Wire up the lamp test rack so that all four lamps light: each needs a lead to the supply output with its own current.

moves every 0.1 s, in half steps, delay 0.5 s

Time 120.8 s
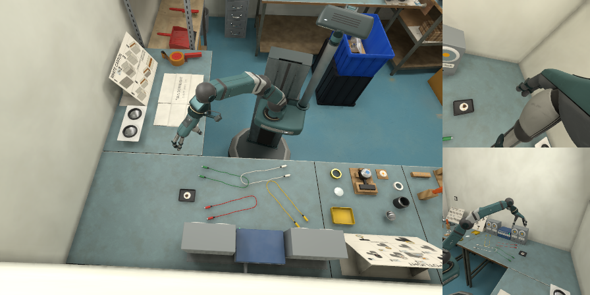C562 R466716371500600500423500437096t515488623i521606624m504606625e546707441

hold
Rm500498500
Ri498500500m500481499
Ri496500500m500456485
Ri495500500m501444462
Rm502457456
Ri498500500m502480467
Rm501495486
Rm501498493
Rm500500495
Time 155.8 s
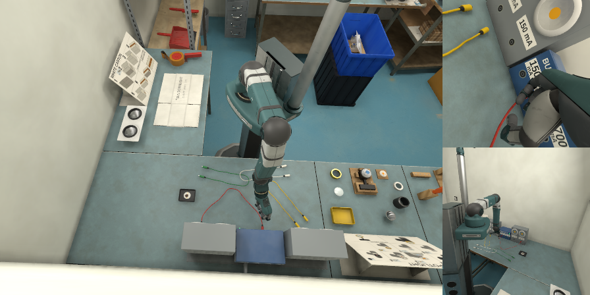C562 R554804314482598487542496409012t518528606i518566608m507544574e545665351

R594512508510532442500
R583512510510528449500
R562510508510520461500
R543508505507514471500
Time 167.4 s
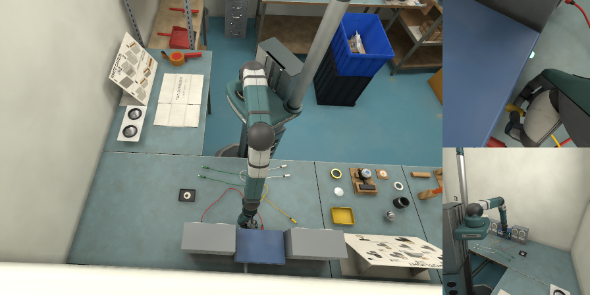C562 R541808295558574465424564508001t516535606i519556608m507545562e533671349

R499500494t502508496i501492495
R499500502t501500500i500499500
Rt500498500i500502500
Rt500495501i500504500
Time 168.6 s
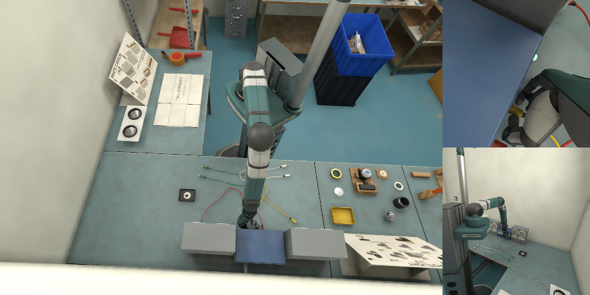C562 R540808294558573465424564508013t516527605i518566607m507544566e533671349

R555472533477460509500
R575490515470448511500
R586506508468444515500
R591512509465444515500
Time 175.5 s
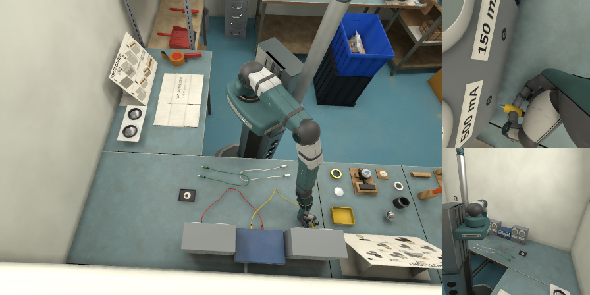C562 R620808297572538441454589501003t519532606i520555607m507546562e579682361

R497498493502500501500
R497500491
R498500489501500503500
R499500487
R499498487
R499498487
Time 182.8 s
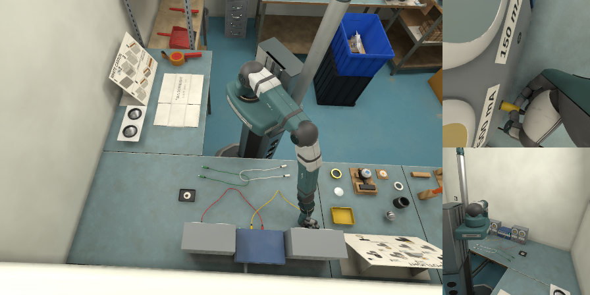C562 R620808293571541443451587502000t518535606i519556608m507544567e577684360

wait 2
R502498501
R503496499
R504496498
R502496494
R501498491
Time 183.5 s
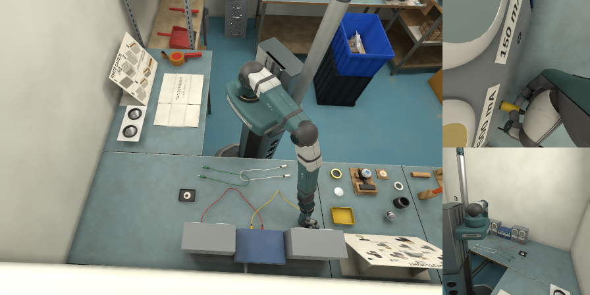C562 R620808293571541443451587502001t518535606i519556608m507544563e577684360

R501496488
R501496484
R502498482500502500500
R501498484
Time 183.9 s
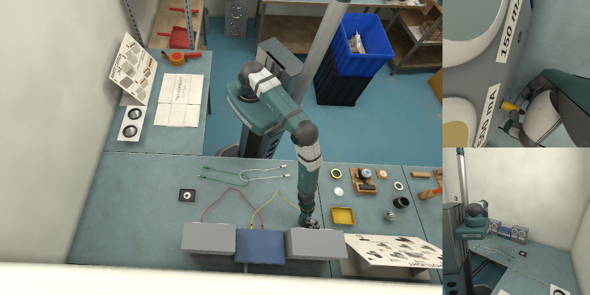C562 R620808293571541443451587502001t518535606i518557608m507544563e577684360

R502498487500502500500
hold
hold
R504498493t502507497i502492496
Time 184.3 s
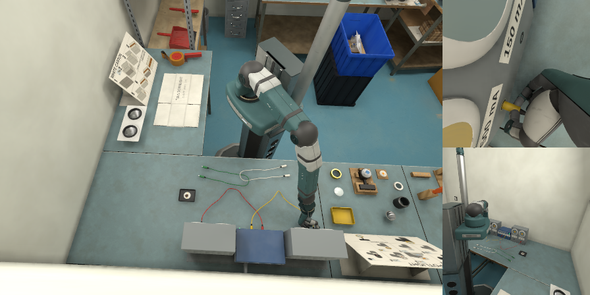C562 R620808291571541443451587502000t517535605i518557608m507544563e577684360

R503498499t501500500i500499500
R503500499500498500500t500497501i500502500
R503500499t500495501i499504500
Rt500494498i499509499m500499503
R501500503t500493500i499509499m500500506
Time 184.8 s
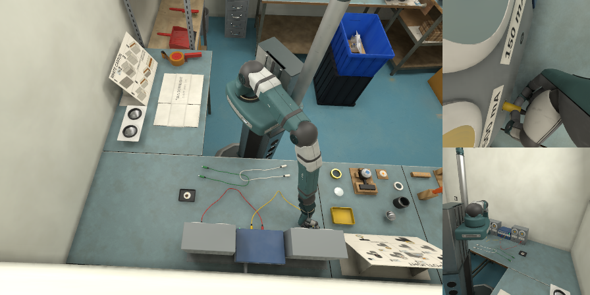C562 R620808291570541442451587503000t516535605i518557608m507544563e577685360

R494494515t500497501i499506500m500499507
R488486528i500501500m500500506
R485478536t501501501m500500505
R484474545500496500500
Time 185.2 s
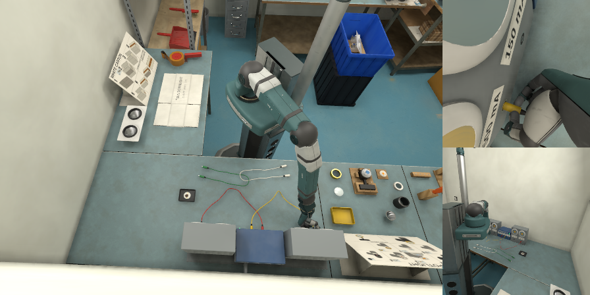C562 R620807291571541442451587503004t517533606i518559608m507544563e577684360

R484472559495488504500m500500502
R484474576490476508500m500500501
R492494586483460515500
R497516590477446520500
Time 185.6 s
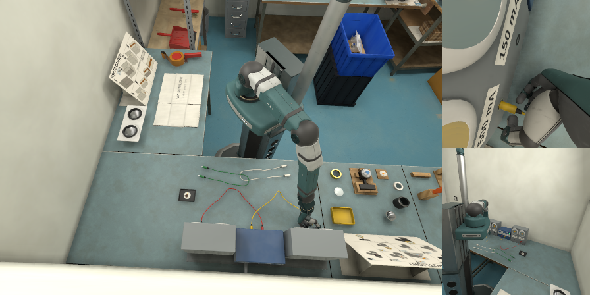C562 R619806294571541443451587503013t517527606i517567608m507543570e577681360

R492518594471440524500
R486508599470438526500
R482502601469438527500
R482502601468440526500
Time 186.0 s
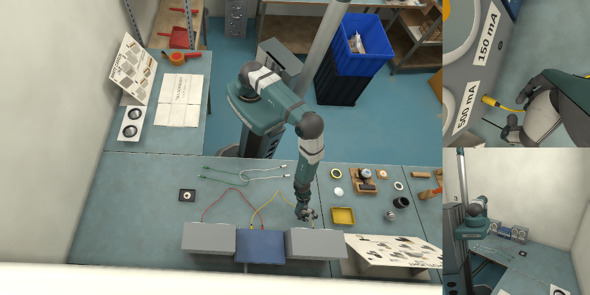C562 R616801307575541448449586495012t518528606i518566608m507544574e578671362

R480502600468440526500
R479502599468442526500
R476506602468442526500
R474510603465442527500
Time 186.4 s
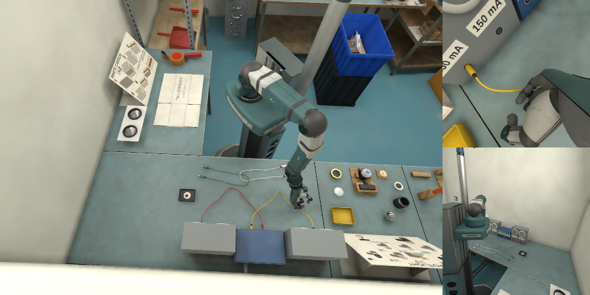C562 R614803327584548473445572457012t518528606i518566608m507544574e581671364

R471514599465442527500
R469516595465442527500
R472516587467448524500
R476516578472454520500
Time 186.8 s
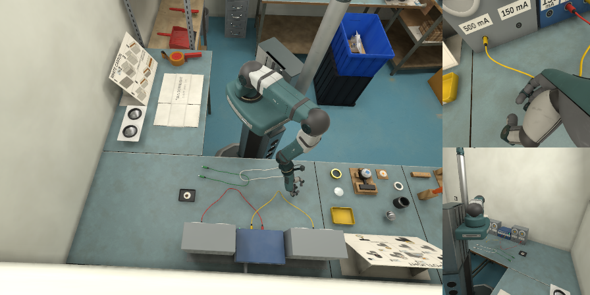C562 R609804349579561497461547421012t518528606i518566608m507544574e585673366

R481512560478464514500
R486508541483474510500
R493506522
hold
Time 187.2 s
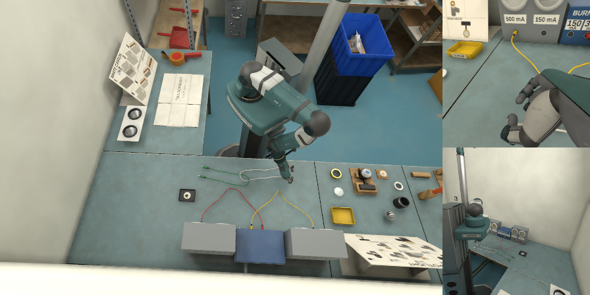C562 R601807370563577510493518402012t518528606i518566608m507544574e589681369

R501500503500500500500
hold
hold
hold
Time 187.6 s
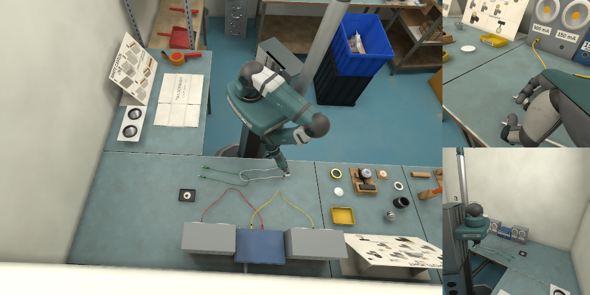C562 R596810383550586511519502402012t518528606i518566608m507544574e593690373

hold
hold
R502500501500500500500
hold
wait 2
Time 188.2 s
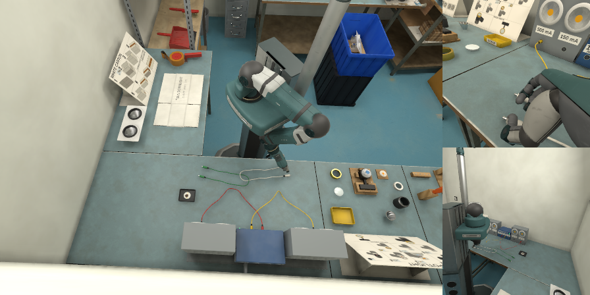C562 R596810384549586511521501402012t518528606i518566608m507544574e594691374

R491514499498498506500
R484528499498494511500
R486530500498494511500
R493526500498496506500
R498524499
R499518497
R498510499
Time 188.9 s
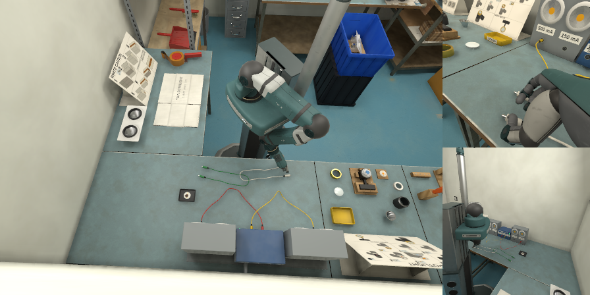C562 R595812384547588511522501402012t518528606i518566608m507544574e593691374

hold
R500502500
hold
Rt499504500i500495500
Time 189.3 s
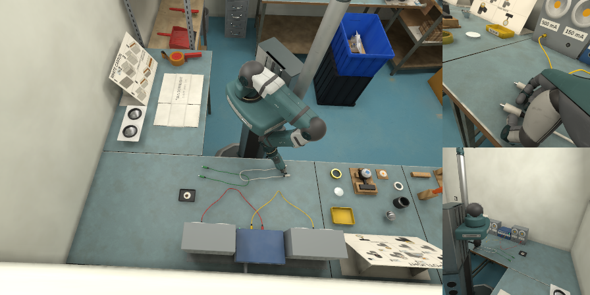C562 R593818384543589511524501403012t518528606i518566608m507544574e592696373

R502502501
hold
Rt500503500i501496500
Ri501496501
Ri501496501
Rt499502501i500496501
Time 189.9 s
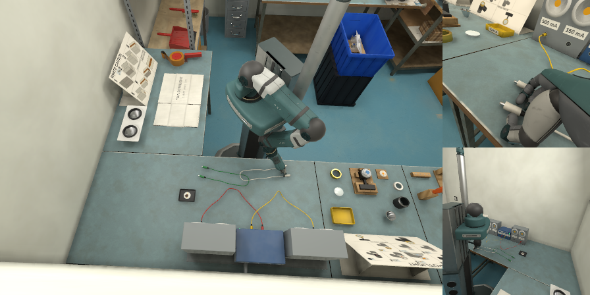C562 R593818384543589511524501403008t518530606i518563607m507544574e592696373

Rt500501499i500498499
R500504500t501507496i501493495m500500498
Rt501513493i502489492m500500497
R500500500t501514493i502488493m500500497
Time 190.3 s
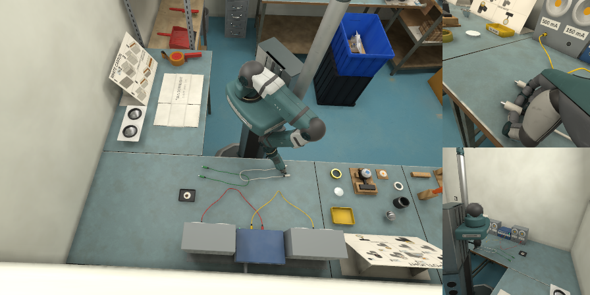C562 R593818384543589511524501403003t518533606i519559608m507544574e592697373

R499482502t501514494i503487494m500500497
R496466499502502501500t501512495i502488495m500500497
R489466488504510501500t501508496i500492496m500500497
R479472474508520498500t501505497i501495497m500500497
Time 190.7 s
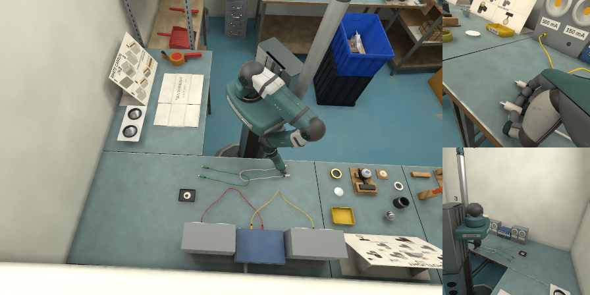C562 R593819384543589511524501403001t518534605i519557606m507544573e592697373

R468480459512532496500m500500497
R457484446515540496500t501506497m500500497
R449488436518546495500m500500497
R445490429519552494500i501494497
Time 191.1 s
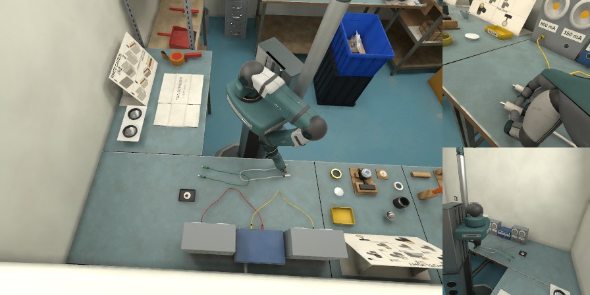C562 R593814384543590512523502403000t518535606i519556607m507544569e592693373

R443492427520554492500t501508496i502492496m500501498
R441492426520552492500t501510495i502491495
R442492425518552491500t501511494i502489494
R441492423520552489500t502513493i502488493
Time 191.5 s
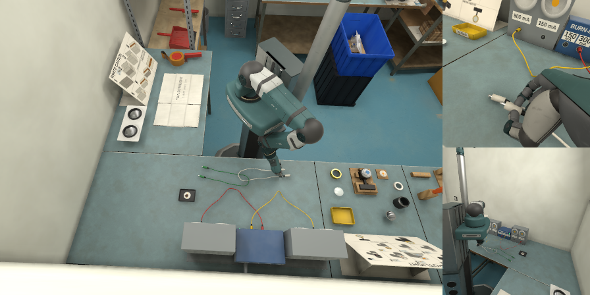C562 R585810374548587509499511401001t518535606i519557607m507544565e584686365

R436492423520552489500t502514492i502487492
R429492423518552491500
R423494421517552490500t502515492i503486492
R420496422517552490500
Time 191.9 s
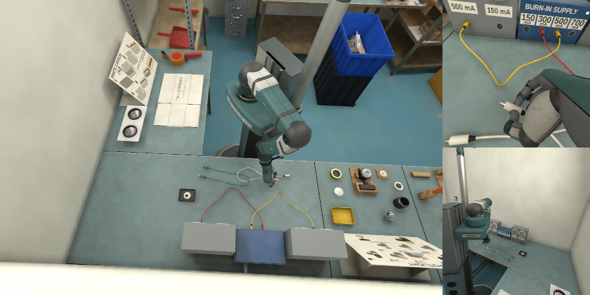C562 R575808358556583502463527411001t518535606i519557607m507545563e568678356

R420500426517552490500
R416502431517552490500
R416504435517550490500
R418504439514548490500
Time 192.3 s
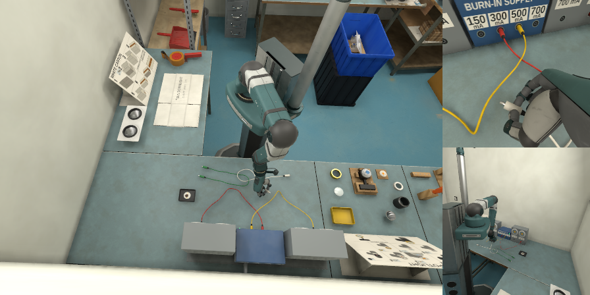C562 R562806342562578490436542436001t518535605i520557607m507545563e552669351

R428508449513540492500
R442508458510532492500
R457504461506524495500
R468502461504516498500
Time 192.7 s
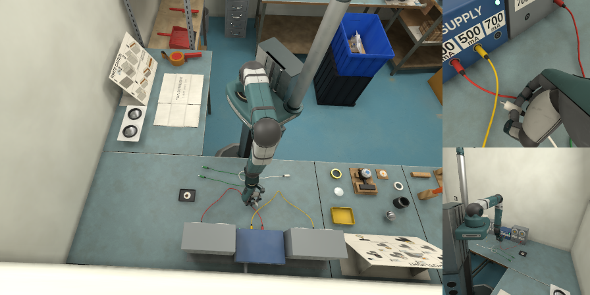C562 R546807326561575475422555471001t518535606i519556607m507545563e538665350

R477502460503508499500t501514493i502487493
R483504457t501509496i502491496m500501499
R489504459t500507497i500493497
R494504467i499493496
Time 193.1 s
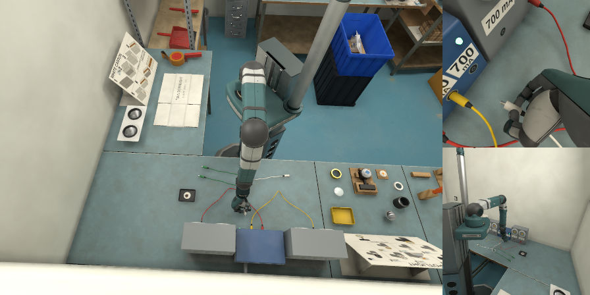C562 R532808315558574465421561498001t518535606i519556607m507545563e528665350

R496502481
Rt501507496m500499500
hold
hold
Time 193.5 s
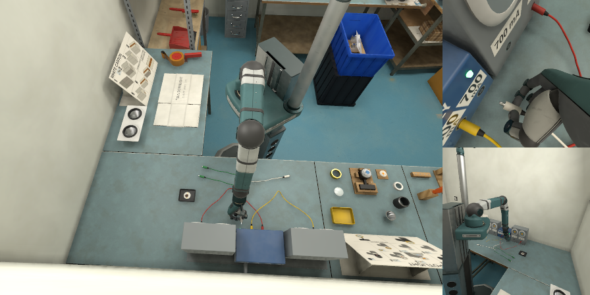C562 R528809306556574463421562504001t518535606i521556608m507545562e525667350

hold
hold
R498500499
hold
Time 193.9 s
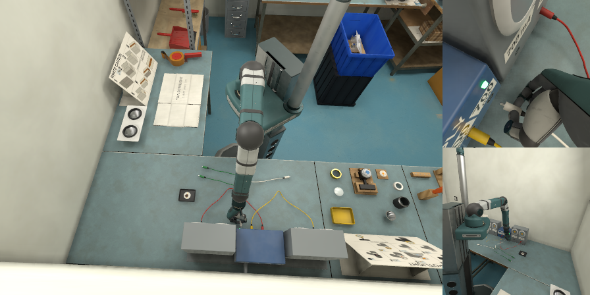C562 R528809302556574463421562503001t518534606i519556608m507545562e524669349

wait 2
R503498499498504499500
R504496498497508498500
R504496493497508498500
R503496492
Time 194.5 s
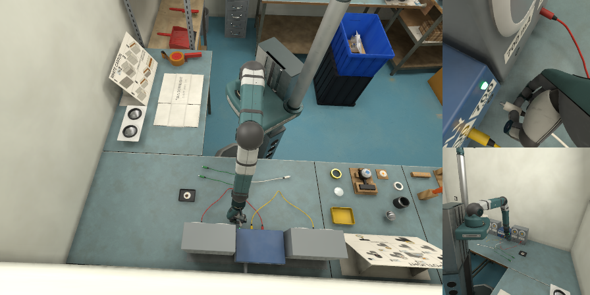C562 R527809302556574463421562503001t518534606i519556608m507545562e524669349

R500498490
R500500490
R500500490
R501500488
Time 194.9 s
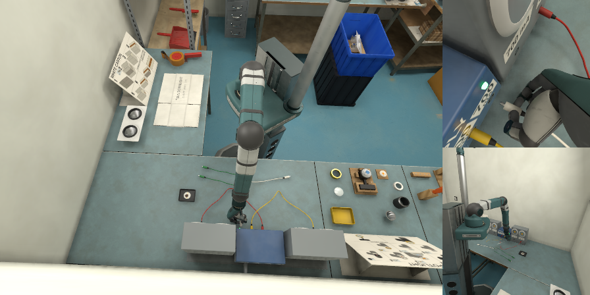C562 R528809301556573461422562505001t518534606i519556608m507545562e525669349

R501498488
R500498490
R500498493
Rt501508497
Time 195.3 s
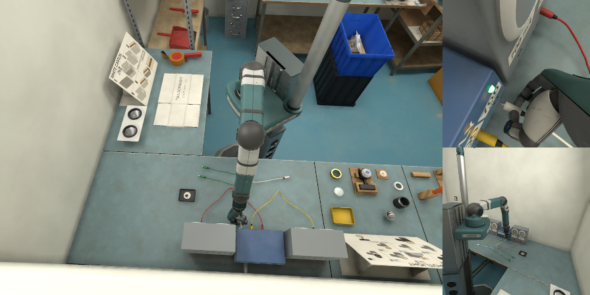C562 R528809299556572459422563506001t518534606i519556608m507545562e525669349

Rt502510496i502491495
Rt502511495i502490494
Rt502513494i502488493
Rt502514493i503487492
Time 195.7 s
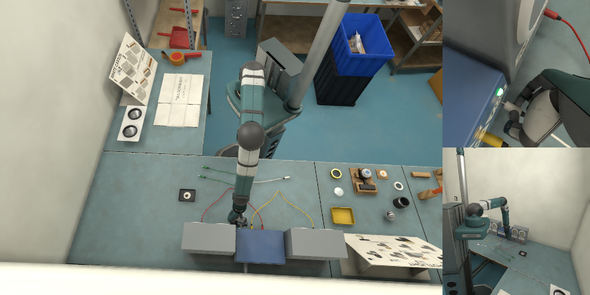C562 R528808297556572459422563506001t518535606i519556608m507545562e525670349

R499498494t501515492i502485491
R498496489i501485490
R499498487
R498498484
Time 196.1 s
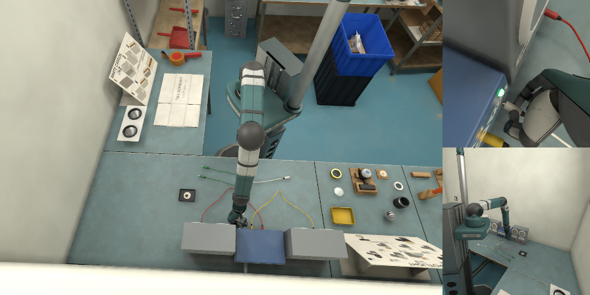C562 R528808297556572459423563506001t518535606i519556608m507545562e525670349

R498498484
R498498482
R499498480
hold
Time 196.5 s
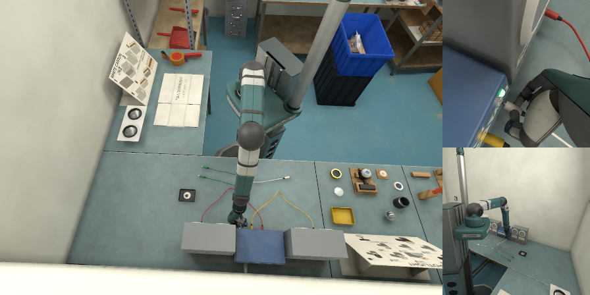C562 R528808297556572459423563506000t517536606i519557608m507545562e525670349

hold
hold
R502500494t502508496i502492496
R503500499t500501500i500499500
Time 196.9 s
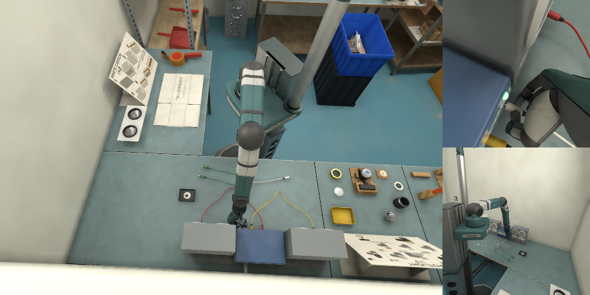C562 R528808295556572459423563506000t516536606i518557608m507545562e525671349

Rt500498500i500502500
Rt499495502i499504500
Rt500494498i499509499m500499503
R501500503t501491500i499509499m500499506
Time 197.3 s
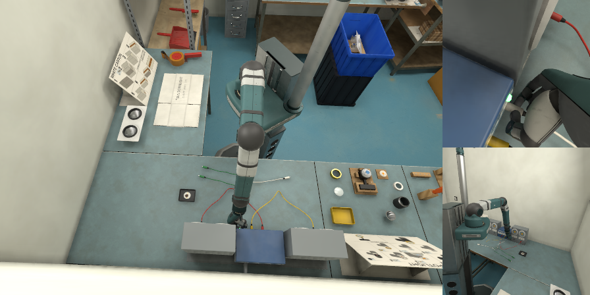C562 R528808295556572459423563506000t515536606i518557608m507545562e525671349

R493490517500502500500t501496500i499506500
R484476530t502499501i500501500m500500506
R483464539500504500500m500500506
R491460545500502500500t501501500m500500506
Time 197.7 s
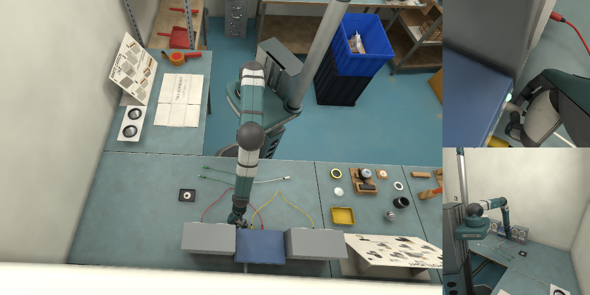C562 R528808295556572459423563506004t516533606i518559608m507545562e525671349

R513466555496492502500
R535478562491480506500
R562500559486466510500
R580520550482456512500
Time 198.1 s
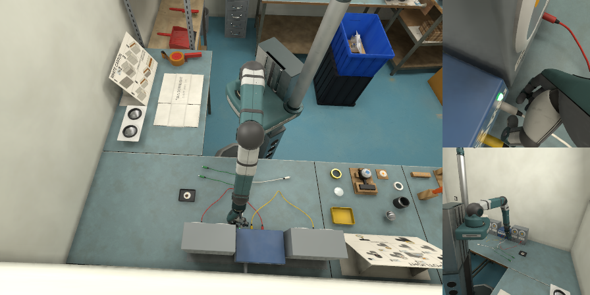C562 R527806298555572458422563506014t516527606i517567608m507544568e524667350

R590530549481452514500
R588530555479450513500
R584526565478450514500
R581522569478450514500
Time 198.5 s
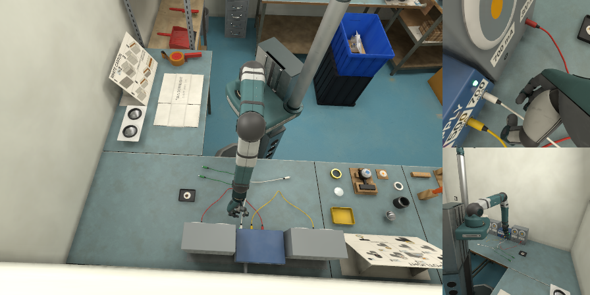C562 R529799309556572459421561500012t517528606i518566608m507544574e525658352

R578516574478452514500
R575510578477452513500
R575508582475450512500
R572510583475450512500
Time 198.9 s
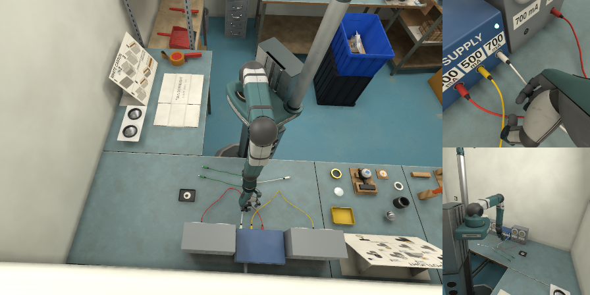C562 R546804321562573470422551464012t517528606i518566608m507544574e536665350

R568508585475450512500
R565506585476450510500
R560504582477454509500
R553506572478458507500
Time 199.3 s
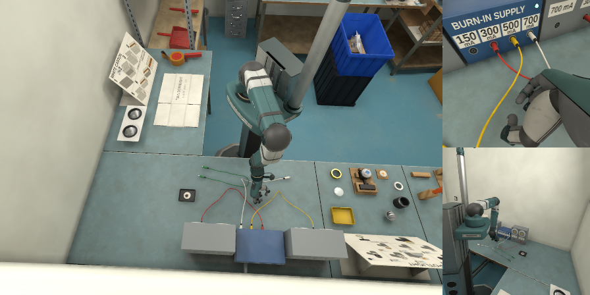C562 R562808336563576481437535431012t517528606i518566608m507544574e549674350

R542506555482468505500
R530504537489478502500
R517502521494488501500
hold
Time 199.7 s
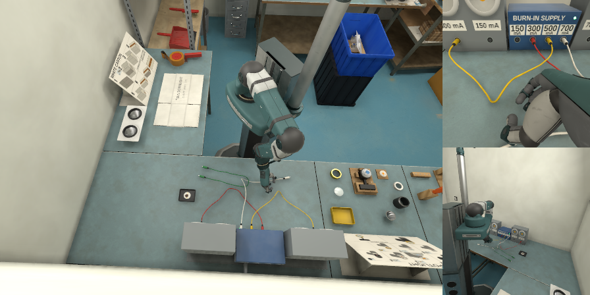C562 R575809354560579489465514408012t517528606i518566608m507544574e565685354

hold
hold
R519508496500496500500
R539516493500490500500
